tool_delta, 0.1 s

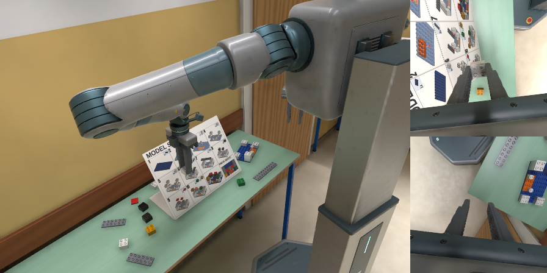R 379 645 1151, 0 100 0, -90 0 44, 39. L -128 639 826, -1 100 0, 68 0 -74, 30. Base. Camera 853, -4 52 85, 100 8 0

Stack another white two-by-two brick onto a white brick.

R500500500500500500499 L564484480500500491470 B500500500
